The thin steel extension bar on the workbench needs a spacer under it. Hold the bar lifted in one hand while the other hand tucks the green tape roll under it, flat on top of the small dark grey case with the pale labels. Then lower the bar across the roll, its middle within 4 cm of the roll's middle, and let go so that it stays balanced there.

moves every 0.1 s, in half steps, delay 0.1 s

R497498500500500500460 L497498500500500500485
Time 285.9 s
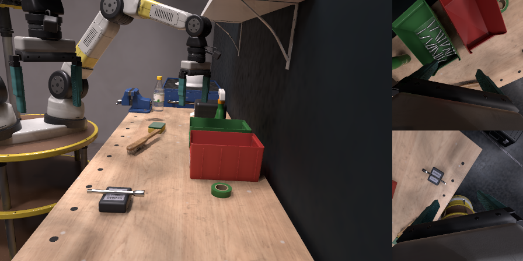C517 R417543413500600500432500427110e346473466 L499556516500600500432500427110e419475553

R501506502499496498460 L501502482499496496500
R507518505499490498460 L507506451497488490500
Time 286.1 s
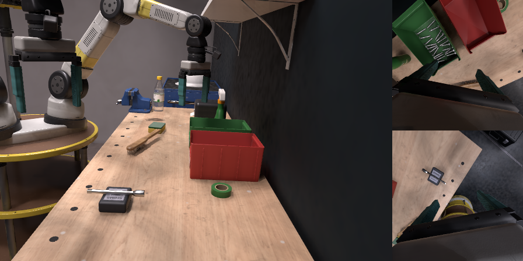C517 R417544413500600500433500426110e346473465 L499556514501600500433501426109e419475552

R511526507499484496500 L513510423495482484500
R513534507498478494460 L518512407494480479500
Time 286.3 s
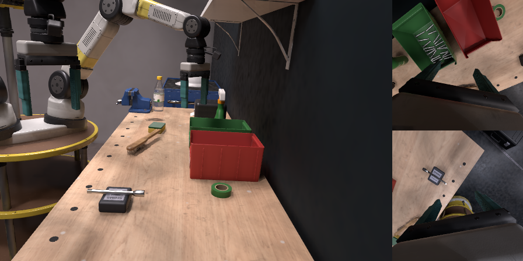C517 R419547413501600500437501422076e346474465 L501558506507600498438503421095e419476549

R513538507498476494464 L518512398493478478500
R516540507498476494500 L516512395493478478500
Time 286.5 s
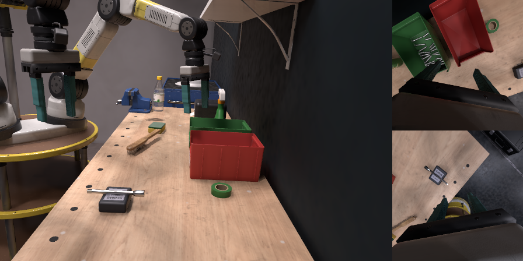C517 R421551414504600499445501417040e346474465 L503559495515599497445505416095e419477544

R517542509498474494500 L514510399493478478500
R516542510498474494500 L514510399491476476500
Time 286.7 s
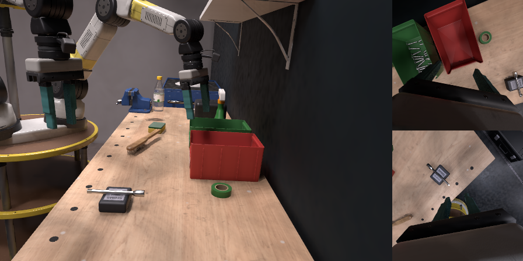C517 R423556415506600499454501411040e346474464 L505561483523597496453507412095e418478537

R514540512498476494500 L517508402491476476500
R514540512498476494500 L518510401491478476500
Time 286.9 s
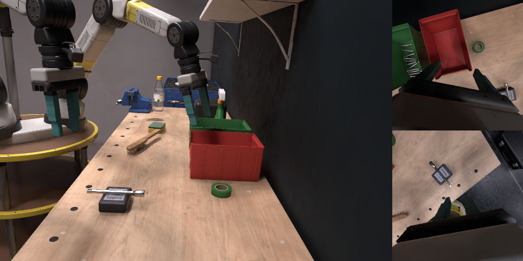C517 R425561416508600499462502407040e346474464 L507562472532595496463508408095e417481530

R516538510498476494500 L520512407493476475500
R516536507498476494500 L520516413493476475500
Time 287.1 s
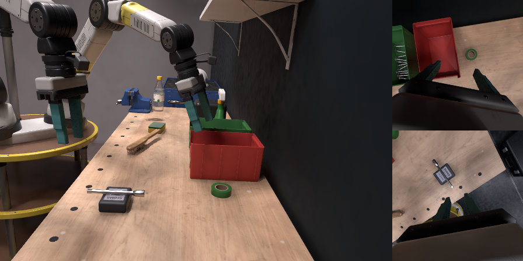C517 R426564417510600499469502405040e346475463 L509563464538592496469509405095e417482526

R513534507498474494500 L518520424493476475500
R512532508498474494500 L517524438492474473500
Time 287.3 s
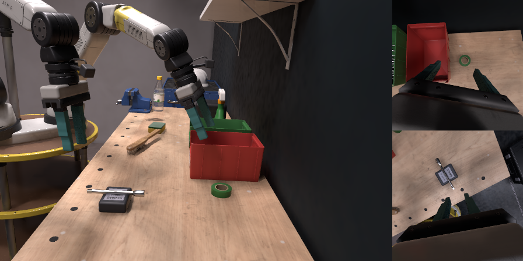C517 R429569418512599499481501402040e347476462 L512566453549587499482508402095e415489514

R515536509499478496500 L520536445491476476500
R519546508499482496500 L526556449493480478500
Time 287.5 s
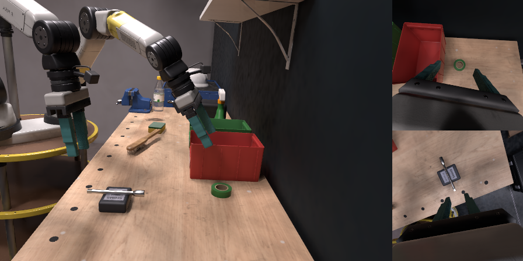C517 R430573418514599500490501401040e348477460 L514569446556583501492506401095e413494506

R520556509499484496500 L529576469494480479500
R517560512498484497500 L526586494494480479500
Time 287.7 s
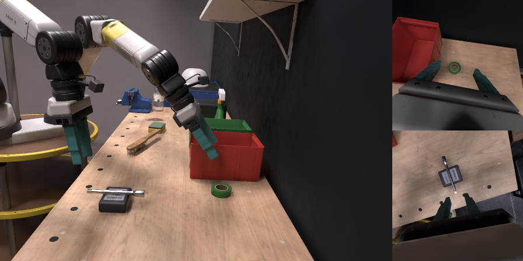C517 R432578419515599500495501400040e349478459 L516576442561579503498505400095e413498502

R514552512498488497500 L524580514495482481500
R510544510499490496500 L519568518495484484500
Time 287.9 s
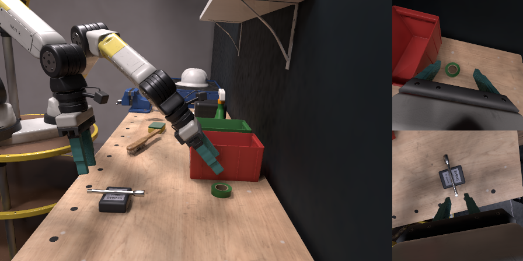C517 R434585420516599501500500400040e351481458 L519585442566575506506503400095e412505496

R505526506 L510544512497490490500
R500510503500498500500 L501516507
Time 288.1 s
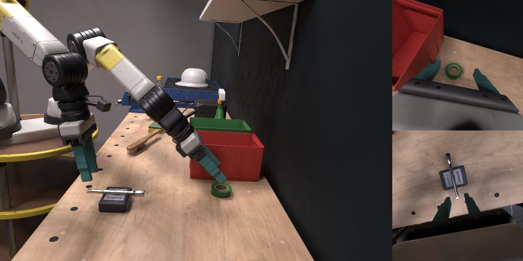C517 R435589421517598501504500400040e352482456 L522592444569571509512501401095e411510492

L498500504499500498500
hold
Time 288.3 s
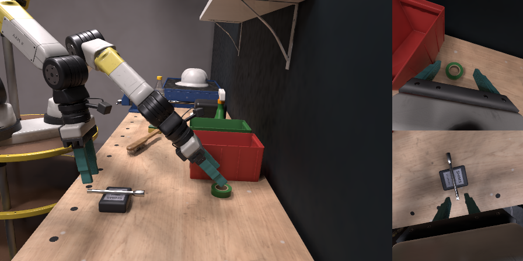C517 R435590421517599501504500400040e352483456 L522593444570571509512500401095e410511490

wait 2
L498498504
R498498504 L497498505
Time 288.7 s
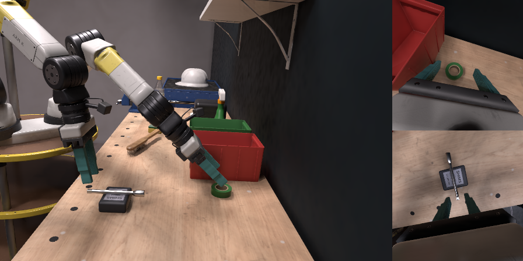C517 R435590421517599501504500400040e353483456 L522593444570571509512500401095e410511490

hold
hold
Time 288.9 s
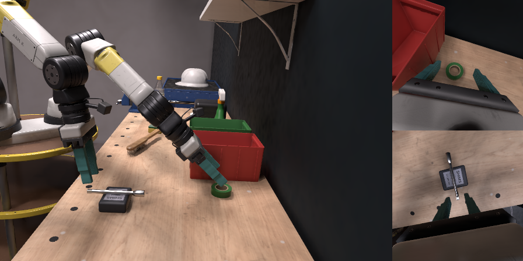C517 R435590421517599501504500400040e352483456 L522593445570571509512500401095e410511490

R498502501 L501502504
R501528502 L509528508
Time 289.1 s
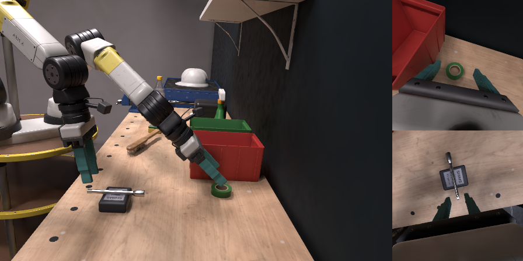C517 R435590421517599501504500400040e353483456 L521593445570571509512500401095e410511490

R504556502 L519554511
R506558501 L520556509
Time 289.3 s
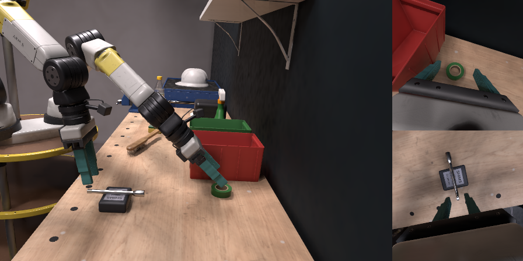C517 R436594421517599501504500400040e355485454 L523598446570571509512500401095e412515490

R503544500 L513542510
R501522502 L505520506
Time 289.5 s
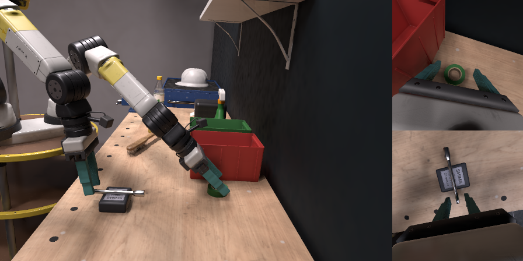C517 R436601421517599501504501400040e357488453 L525604446570571509512500401095e414518489

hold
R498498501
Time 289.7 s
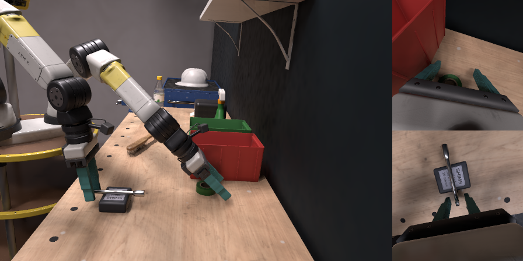C517 R437603421517599501504500400040e357488453 L526605447570571509512500401095e414519489

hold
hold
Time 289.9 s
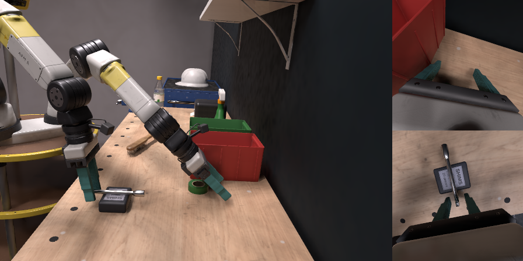C517 R437603421517599501504500400040e357488453 L526605447570571509512500401095e414518489

hold
L488476502500498500488
L474458506500496500500
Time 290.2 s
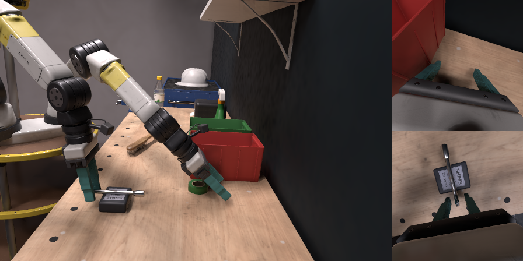C517 R437603421517599501504500400040e357488453 L526605447570571509513500401095e414518489

L448464508500494500500
L429484513500492500500
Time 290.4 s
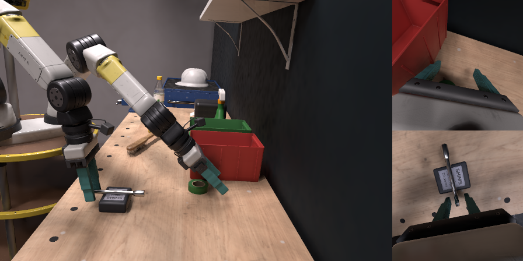C517 R437603421517599501504500400040e357488453 L520600447570571510515500401094e409512489

L427504515500492500500
L440520515500494500500
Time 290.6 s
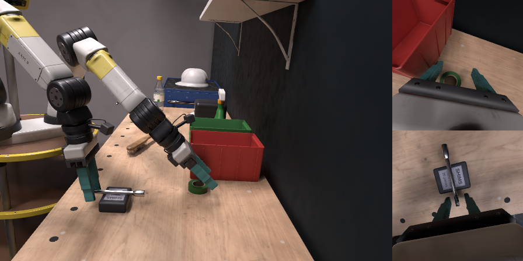C517 R436603421517599501504500400040e357488453 L514599448570571511517499401083e405510488

L468528511
L491530505
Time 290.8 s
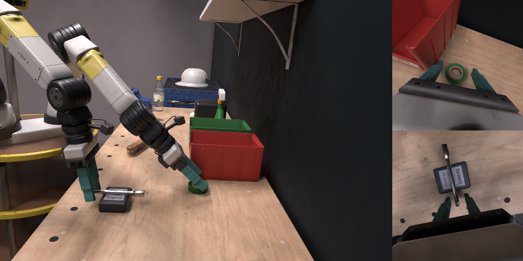C517 R436603421517599501504500400040e357488453 L508603450570571513519499402083e399509485

L501518502
hold
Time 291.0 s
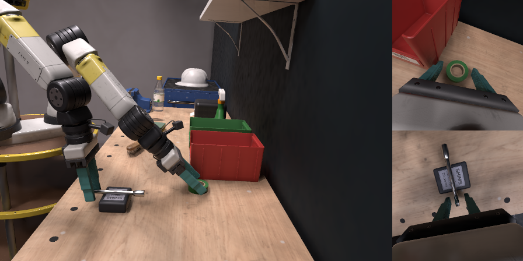C517 R437603421517599501504500400040e357488453 L508606450570571513519500402083e399510485

L498498501
hold
hold
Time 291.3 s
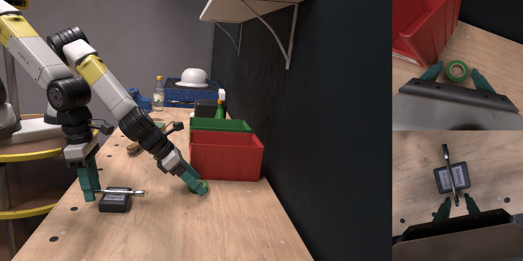C517 R436603421517599501504500400040e357488453 L508605450569571513519500402083e399510485

hold
R500498503500500500460 L498498504500498500460
L498498504500498500460
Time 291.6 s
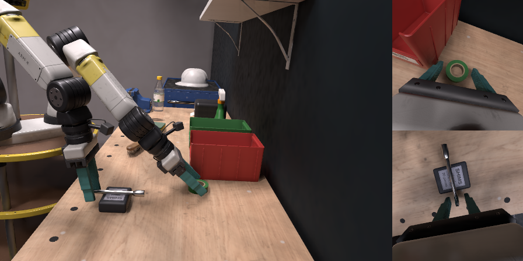C517 R436603421517599501504500400040e357488453 L508605450569571513519500402083e399510485

L498500501500500500460
hold
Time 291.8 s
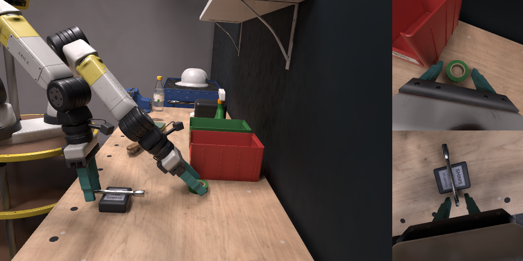C517 R437603421517599501504500400040e357488453 L508606450569571514519500402075e399511484

L498498501500500500460
L500498503500500500490
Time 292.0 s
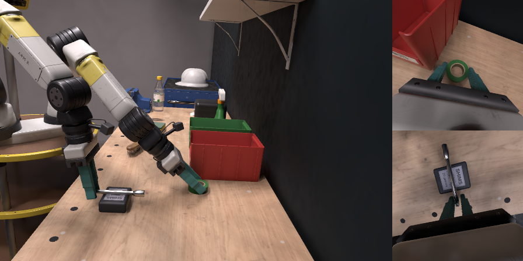C517 R437603421517599501504501400011e357488453 L508606450569571514519500402060e399511484

L500498503500500500490
L498498501500500500490
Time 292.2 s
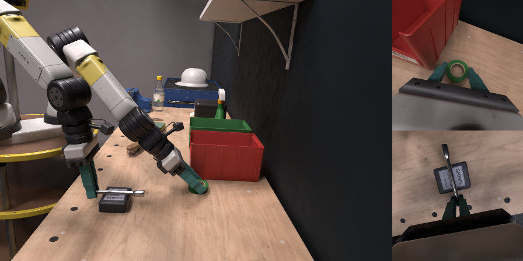C517 R437603421517599501504501400011e357488453 L508606450569571514519500402060e399511484

R498484501 L498488501500504500500
R498460501 L499470498500510500500e505476516
R498438501 L498456497500520500500
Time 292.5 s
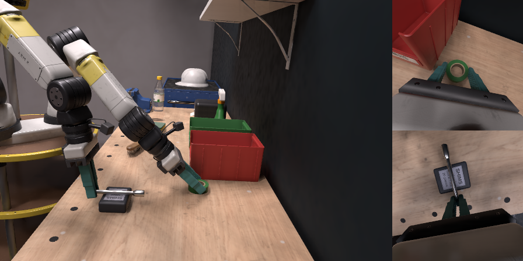C517 R436600421517599501504501400011e356487454 L508604450570571512517500401060e399508486

R496430498 L497452493500528500500
R492430493 L491456489500532500500
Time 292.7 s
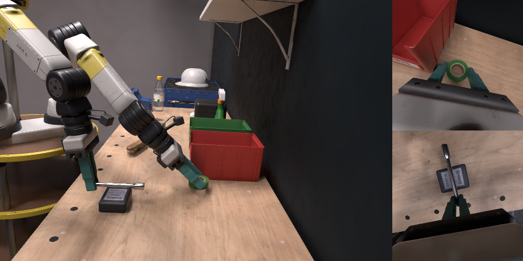C517 R436595421517599501504500400011e355485455 L508600449570571508511500401060e399505488

R486434488 L483466485500534500500
R479436483 L476478483500536500500
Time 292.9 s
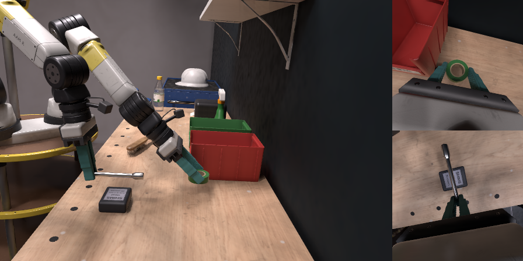C517 R435586419517599501504500400011e351482456 L507595447571571497496500400060e397497493

R474442480 L469486481500536500500
R479458483 L463492479498536501500
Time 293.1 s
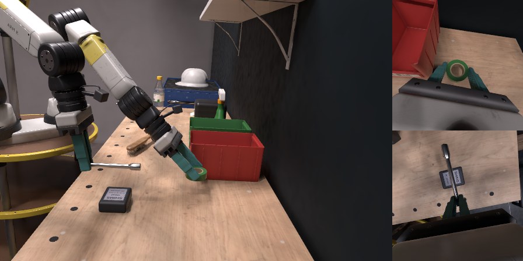C517 R434580418517599501504500400011e349480457 L505593445570571490485501401060e397495494

R489480493 L455496479498536501500
L451498478500536500500
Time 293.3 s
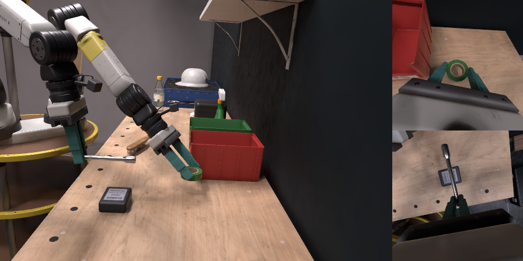C517 R431575416517599501504501400011e347479457 L500592442567571478468500405060e394490497

R498498501499500498500 L448498477500536500500
L444500475500536500500
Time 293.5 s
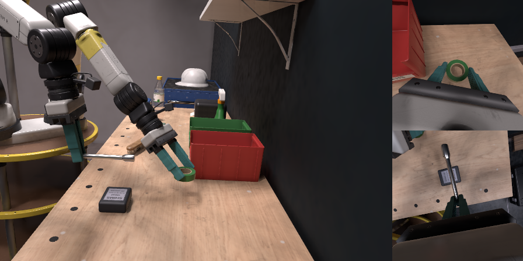C517 R431575415517599501504501400011e347479457 L494592439563571469455500411060e392488499

L443498477498536501500
L441500478498536501500e496488511
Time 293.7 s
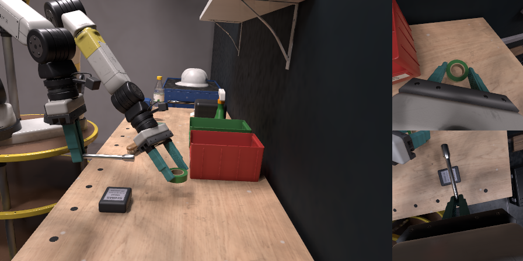C517 R431575415517598501504500400011e346479457 L490592437560571462446500416060e391487499

L441502478500536500500e495492507
L440500476500536500500
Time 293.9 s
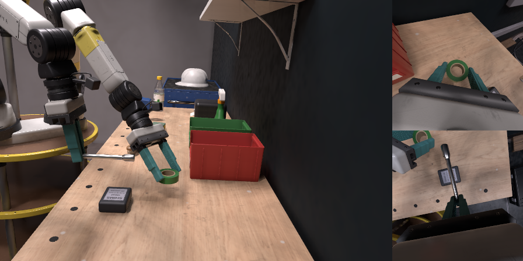C517 R431575415517598501504500400011e346479457 L482592434552571452432500426060e389485501

L441500478500536500500
L445500480500536500500
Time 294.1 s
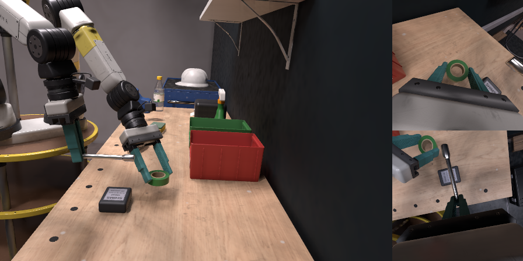C517 R431575415517598501504500400011e346479457 L477592431547571447425500434060e389484502

L445498480498536501500
L448498480498536501500
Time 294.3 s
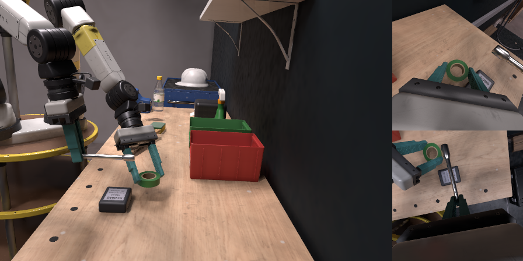C517 R431575415517598501504500400011e346479457 L469593428537571440415500448060e391482505

L458498482500538500500e525504508
L466498486500536500500
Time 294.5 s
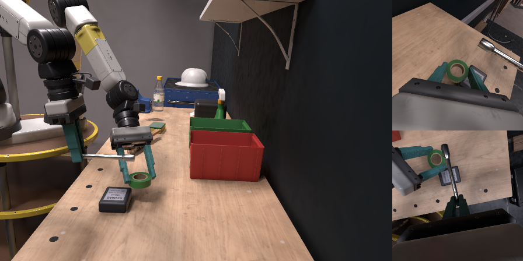C517 R431575415517598501504500400011e346479457 L465592426531571436410500456060e392482506

L474500490500530503500
L483498495498522501500
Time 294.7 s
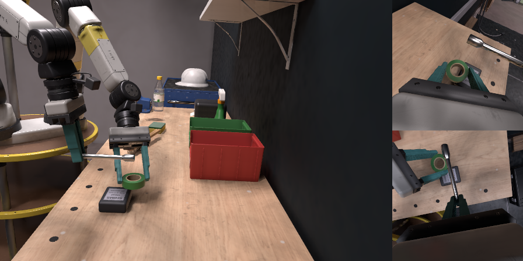C517 R431575415517598501504500400011e346479457 L461592425522571433405500470060e395482506

L491500502500510500500
hold
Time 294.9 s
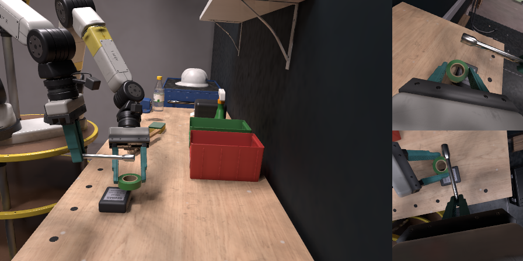C517 R431575415517598501504500400011e346479457 L459593424515571431402500479060e397483507

hold
hold
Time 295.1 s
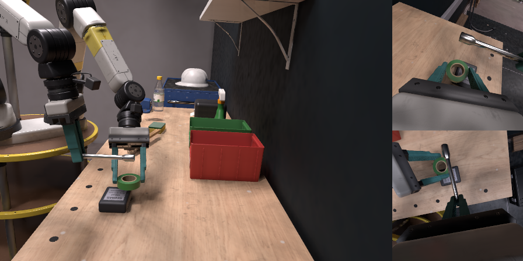C517 R431575415517598501504500400011e346479457 L459593424515571431402500479060e397483507

hold
L500498500
hold
L500498500
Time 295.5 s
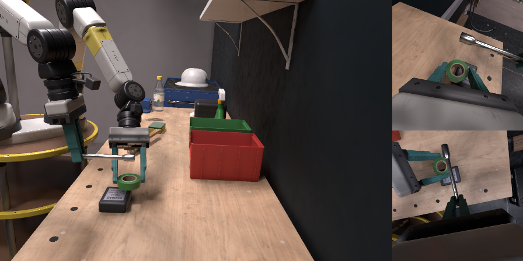C517 R431575415517598501504500400011e346479457 L459593424515571431402500479060e397483507

hold
hold
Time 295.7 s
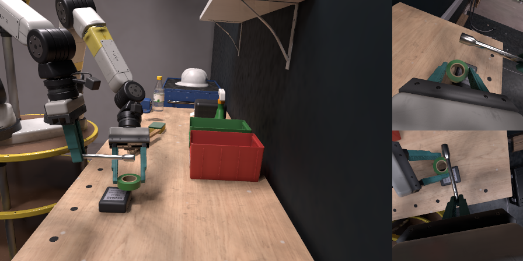C517 R431575415517598501504500400010e346479457 L459593423515571431402500479060e397483507

hold
L481502495
L463508489
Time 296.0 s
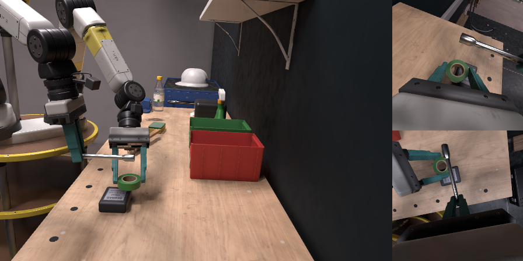C517 R431575415517598501504500400010e346479457 L459593423515571431402500479060e397483507

L460514486
L466516489
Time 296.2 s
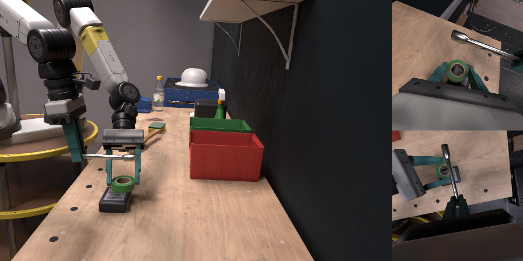C517 R431575415517598501504500400010e346479457 L455594422515571431402500479060e395482506

L479516493
L492516499
